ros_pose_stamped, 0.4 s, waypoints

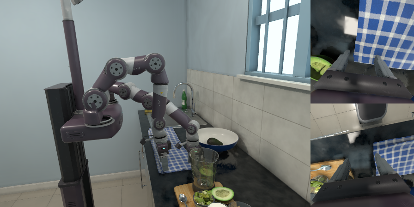R 345 -186 991, 7 0 -100, 0 100 0, 75. L 521 -110 915, 0 0 -100, 0 100 0, 74. Camera 213 -1038 1513, 12 96 -24, 99 -14 -6
right_pose: {position: {x: 0.3452, y: -0.1858, z: 0.9911}, orientation: {x: -0.001, y: 0.999, z: 0.002, w: 0.036}}
right_gripper: {position: 0.0747}
left_pose: {position: {x: 0.5214, y: -0.1097, z: 0.9147}, orientation: {x: -0.001, y: -1.000, z: -0.001, w: 0.002}}
left_gripper: {position: 0.0740}

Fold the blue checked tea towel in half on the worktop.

right_pose: {position: {x: 0.3450, y: -0.1854, z: 0.9916}, orientation: {x: 0.000, y: 0.999, z: 0.001, w: 0.036}}
left_pose: {position: {x: 0.5194, y: -0.1095, z: 0.9147}, orientation: {x: -0.001, y: -1.000, z: -0.001, w: -0.001}}
left_gripper: {position: 0.0739}
